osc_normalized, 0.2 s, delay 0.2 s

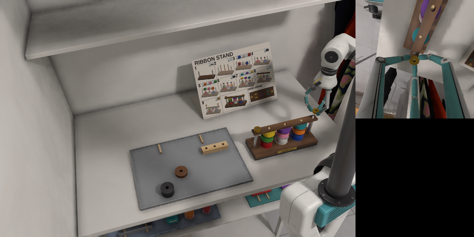R 408 -423 169, 0 -1 -100, 92 -40 0, 23, tips 0 -19 199, 15 9 199, -15 9 199. Base. Camera -201 530 1133, 65 -31 -70, -49 -87 -7

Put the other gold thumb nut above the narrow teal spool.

[-0.001, 0.005, -0.023, 0.000, 0.000, 0.000, 0.91, 0.000, 0.000, 0.000, 0.000, 0.000, 0.000, 0.000, 0.000, 0.000, 0.000, 0.000, 0.000]
